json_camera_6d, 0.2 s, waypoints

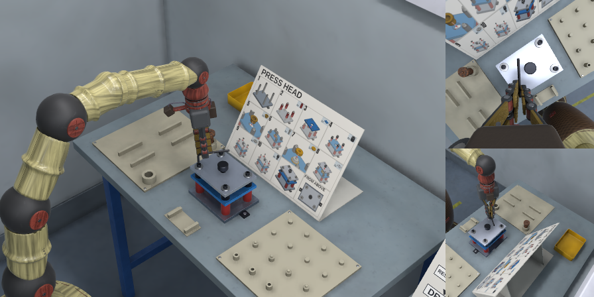R -53 7 2003, 9 74 67, 16 65 -74, 5. Base. Camera 1470, -1 -76 -65
{"arm": {"position": [-0.053, 0.007, 2.003], "rotation": [0.984, -0.170, 0.057, 0.156, 0.651, -0.743], "gripper": 0.005}, "base": [0.000, 0.000, 0.000]}

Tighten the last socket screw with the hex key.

{"arm": {"position": [-0.045, 0.008, 1.987], "rotation": [0.984, -0.165, 0.060, 0.153, 0.642, -0.751], "gripper": 0.000}, "base": [0.000, 0.000, 0.000]}
